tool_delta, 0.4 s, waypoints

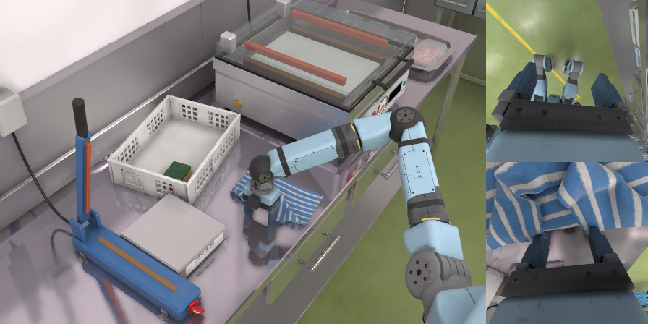R 62 1208 1142, 0 100 1, 83 0 -56, 70. L -30 1040 434, 0 100 0, -15 0 99, 94. Camera 2071, 1 66 75, 100 -1 0

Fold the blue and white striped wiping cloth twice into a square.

R483502503500499500515 L500500500
